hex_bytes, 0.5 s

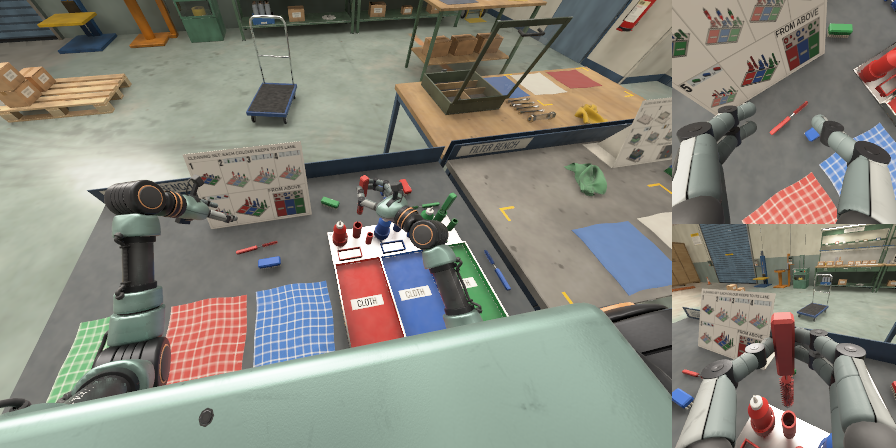R 88 496 463, -57 17 81, 82 0 58, 17, tips 0 -17 145, 12 17 146, -12 17 146. L -340 539 399, 23 85 48, 90 0 -43, 61, tips 0 40 145, 12 -38 146, -12 -39 146. Base. Head -10 56. Camera 788, 0 83 56, 100 0 0

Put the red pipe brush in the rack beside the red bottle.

59C807866800800800FB980080080080080080080080080080080080080080080082B800800800800800800800800800800800800800800
